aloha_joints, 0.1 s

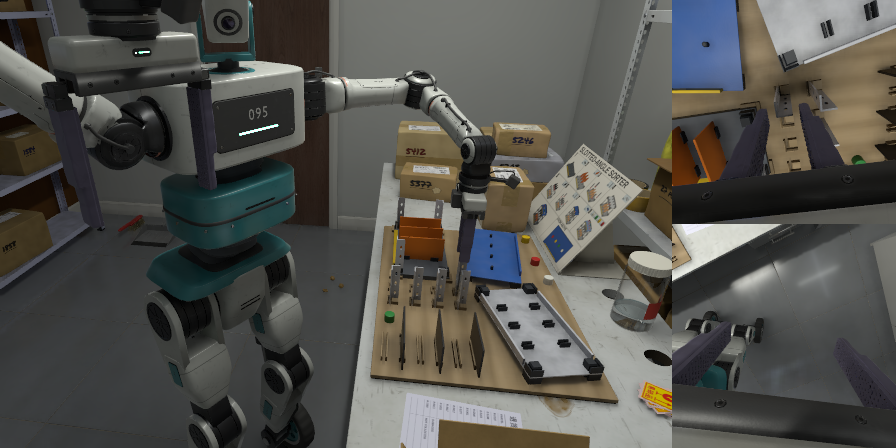R joints -11 130 35 97 -48 101 -152, 371 -348 488, 0 0 -100, 0 -100 0, 128. L joints 93 66 -108 100 88 -74 66, 444 370 135, 0 0 -100, 53 -85 0, 38. Torso joints 401. Base. Camera 833 -583 684, -58 69 -44, 77 64 1
[1.616, 1.148, -1.888, 1.743, 1.542, -1.295, 1.154, 0.30, -0.191, 2.270, 0.605, 1.696, -0.832, 1.761, -2.654, 1.00, 0.401, 0.000, 0.000, 0.000]

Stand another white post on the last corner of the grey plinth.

[1.567, 1.139, -1.898, 1.730, 1.513, -1.239, 1.168, 0.30, -0.190, 2.270, 0.605, 1.697, -0.832, 1.762, -2.654, 1.00, 0.401, 0.000, 0.000, 0.000]
